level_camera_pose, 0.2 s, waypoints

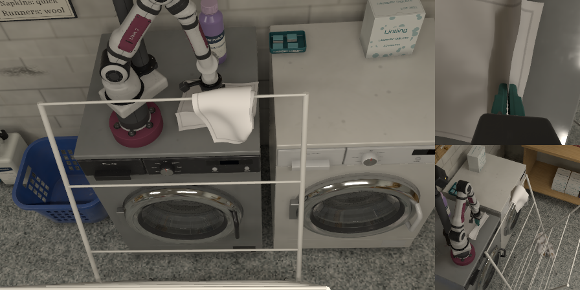R -110 1232 968, 0 100 0, -5 0 -100, 2. Camera 2106, -7 82 57, 100 8 0
R473808492500600500495500400002

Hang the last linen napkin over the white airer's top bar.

R473791494500600500494500400000
